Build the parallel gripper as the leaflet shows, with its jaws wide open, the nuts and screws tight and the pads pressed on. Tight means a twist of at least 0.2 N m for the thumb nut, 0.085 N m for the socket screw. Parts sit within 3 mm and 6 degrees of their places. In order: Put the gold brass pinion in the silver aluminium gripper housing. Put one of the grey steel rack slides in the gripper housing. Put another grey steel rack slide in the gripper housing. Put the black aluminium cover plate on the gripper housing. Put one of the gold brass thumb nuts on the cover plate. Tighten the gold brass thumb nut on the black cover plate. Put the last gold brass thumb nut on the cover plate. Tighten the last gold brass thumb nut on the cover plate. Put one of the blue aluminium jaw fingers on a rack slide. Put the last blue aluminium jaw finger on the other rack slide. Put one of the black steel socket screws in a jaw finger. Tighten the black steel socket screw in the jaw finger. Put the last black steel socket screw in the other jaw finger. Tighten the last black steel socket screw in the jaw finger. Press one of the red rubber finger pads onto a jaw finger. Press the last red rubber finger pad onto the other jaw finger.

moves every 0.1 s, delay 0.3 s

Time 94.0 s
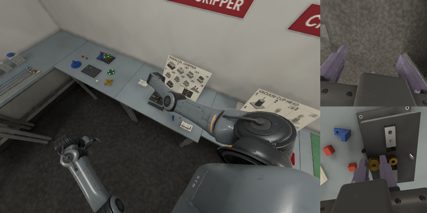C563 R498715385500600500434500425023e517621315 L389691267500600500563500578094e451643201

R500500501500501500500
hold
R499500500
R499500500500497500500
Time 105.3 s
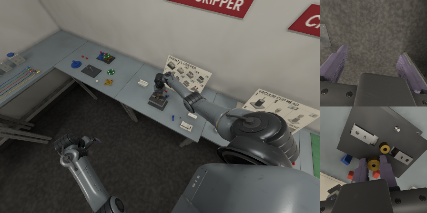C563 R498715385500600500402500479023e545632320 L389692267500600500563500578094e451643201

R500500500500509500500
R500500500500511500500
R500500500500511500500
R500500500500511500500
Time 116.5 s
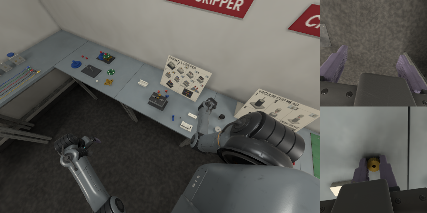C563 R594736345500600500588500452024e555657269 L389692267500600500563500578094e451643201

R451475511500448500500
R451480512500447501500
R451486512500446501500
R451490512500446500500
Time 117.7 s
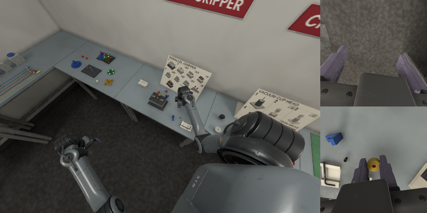C563 R535715359500600500486500599024e558657273 L389692267500600500563500578094e451643201

R452492512500448501500
R451493511500448501500
R451494511500448501500
R454496511500451501500e482483532
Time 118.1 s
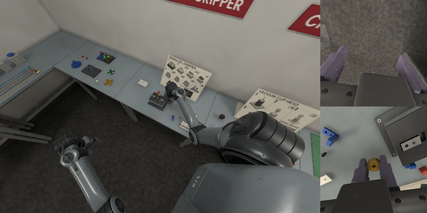C563 R511711365500600500413501549024e550653286 L389692267500600500563500578094e451643201

R466501509500463501500
R480506505500477500500
R492505502500489500500
hold
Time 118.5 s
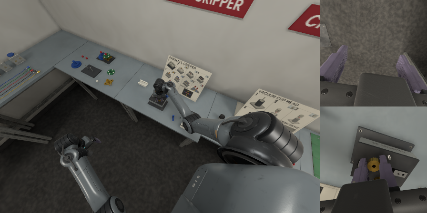C563 R493710369500600500401500485024e543646300 L389692267500600500563500578094e451643201

hold
R500500500
R499502500
R499504500
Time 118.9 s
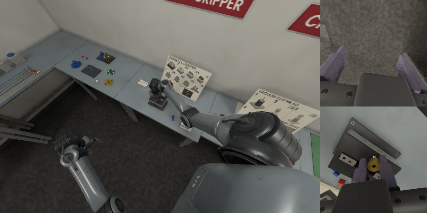C563 R490711369500600500405500470024e542645303 L389692267500600500563500578094e451643201

R500503500
R500502500
R500502500
R500503500
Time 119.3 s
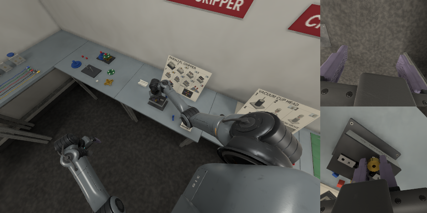C563 R489712369500600500404500471024e542644303 L389692267500600500563500578094e451643201

R500504500
R500504500
R500503500
hold
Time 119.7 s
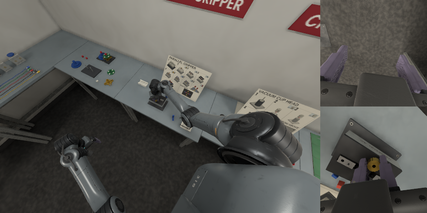C563 R490714369500600500404500471024e543644303 L389692267500600500563500578094e451643201

hold
R500501500500515500500
R500500500500531500500
R499500500500543501500
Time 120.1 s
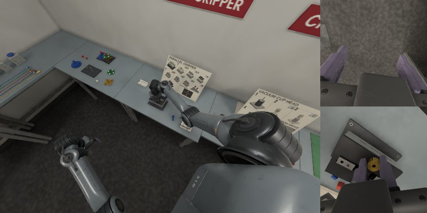C563 R490714369500600500404500473023e543644304 L389692267500600500563500578094e451643201

R499500500500552501500
R499500500500556500500
R499500501500557500500
R499500501500557500500
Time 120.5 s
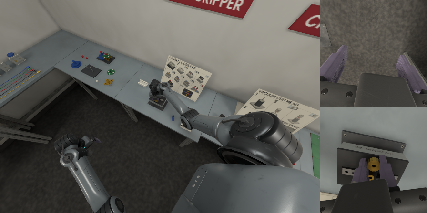C563 R489714369500600500405500531023e542646299 L389692267500600500563500578094e451643201

R499500501500558501500
R499500501500558501500
R499500501500557500500
R499500501500557500500
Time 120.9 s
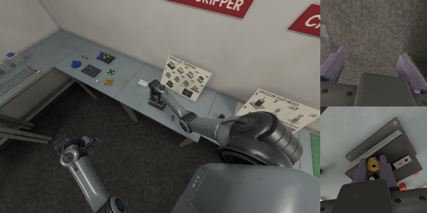C563 R489714370500600500463500593023e540647296 L389692267500600500563500578094e451643201

R499500501500557501500e487496499
R499499502500557501500
R499499502500557500500
R500499502500557500500
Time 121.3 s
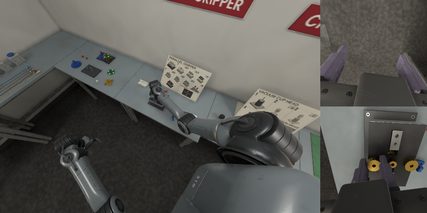C563 R489715370500600500556500583023e536647294 L389692267500600500563500578094e451643201

R500499502501557501500
R500499502501557501500
R500499502500557501500e477486505
R500499502500557500500
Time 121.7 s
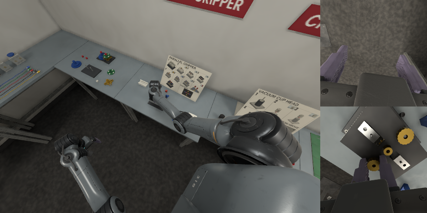C563 R490715370500600500598500522023e530644295 L389692267500600500563500578094e451643201

R500499502500558500500
R500499502501558501500
R501499501501557500500
R501499501500557500500
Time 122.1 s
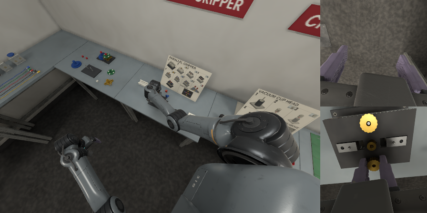C563 R490715370500600500580500440023e520638297 L389692267500600500563500578094e451643201

R500499501500557501500
R500499501500557500500
R500499501500555500500
R500499501500547500500
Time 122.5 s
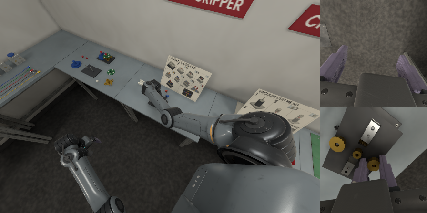C563 R490715369500600500505500400023e513632299 L389692267500600500563500578094e451643201

R500499501500536500510
R500499501500520500506
hold
hold
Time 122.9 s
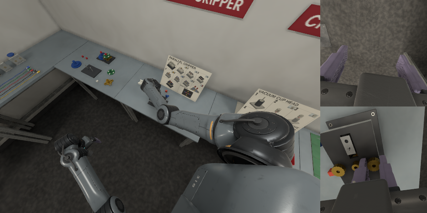C563 R490715369500600500438500421023e508627300 L389692267500600500563500578094e451643201

hold
R500500499500500500500
R500501499500498500500
R499501500500485500500
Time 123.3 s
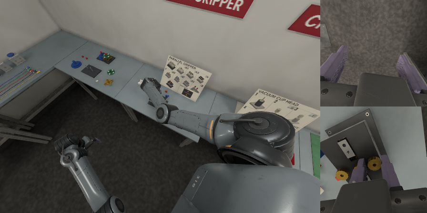C563 R490715370500600500434500425029e508626300 L389692267500600500563500578094e451643201

R499500500500471500500
R499500499500457500500e509512496
R500500500500447500500
R501501500500444500500
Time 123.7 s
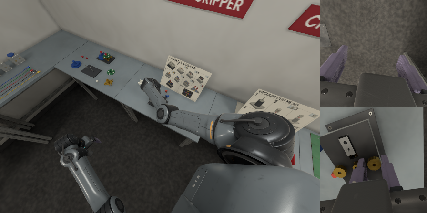C563 R489715370500600500460500408029e509628300 L389692267500600500563500578094e451643201

R500500500500443500500
R500500500500443500500
R500500500500443500500
R500500500500444500500
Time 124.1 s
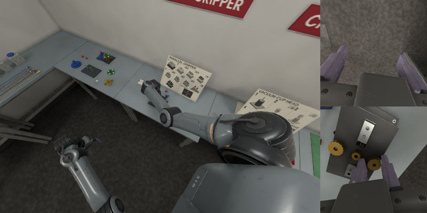C563 R489714370500600500533500406029e514633298 L389691267500600500563500578094e451643201

R500501500500443500500e523517495
R500501500500443500500
R501501499500444500500
R500500500500444501500
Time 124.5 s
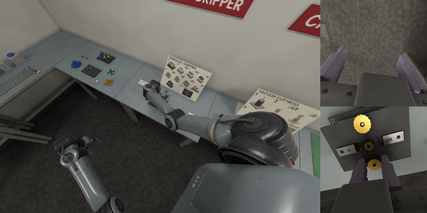C563 R489714370500600500594500465029e522640296 L389691267500600500563500578094e451643201

R500500500500443501500
R500500501500443500500
R500500501500444500500
R500500500500444500500
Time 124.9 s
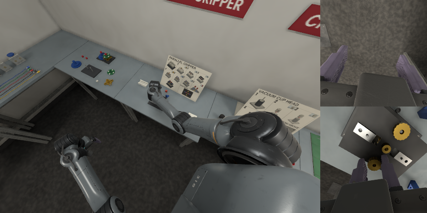C563 R489715369500600500587500550029e532645294 L389692267500600500563500578094e451643201

R500500500500444500500
R500500500500444500500
R499499500500443501500
R500500500500443501500
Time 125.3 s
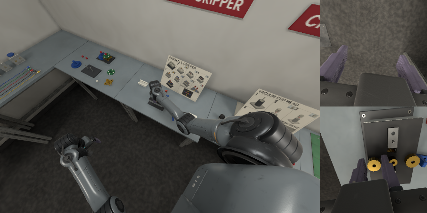C563 R489715369501600500518500598029e538647294 L389692267500600500563500578094e451643201

R501500500500444500500
R500500500500444500500
R499500500500443500500
R500500500500443500500e502495510
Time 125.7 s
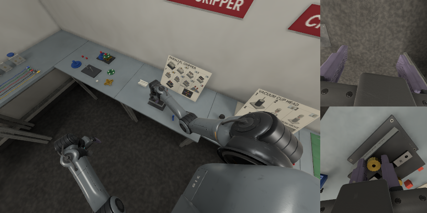C563 R489714369500600501428500570029e541648296 L389692267500600500563500578094e451643201

R500500500499445500500
R500500501499454500500
R500500502500464500500
R501500500500480500500
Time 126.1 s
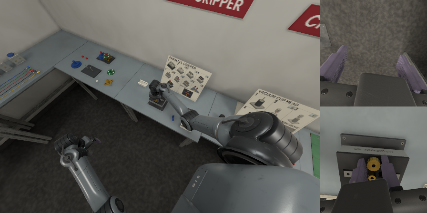C563 R489715369500600500400500493029e542645301 L389692267500600500563500578094e451643201

hold
hold
hold
R500500501500500500471
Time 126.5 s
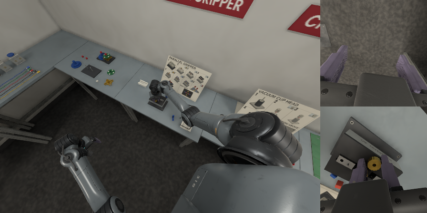C563 R490715370500600500405500468029e543644304 L389692267500600500563500578094e451643201

hold
hold
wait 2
R500500500
R500500500500503500500
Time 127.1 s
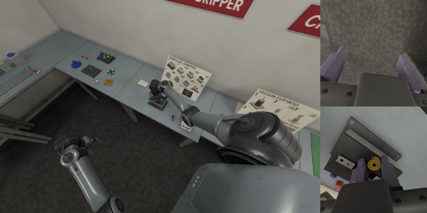C563 R489715370500600500405500468024e543644304 L389692267500600500563500578094e451643201

R500500500500515500500
R500500500500529500500
R500500500500543500500
R500500500500552500500
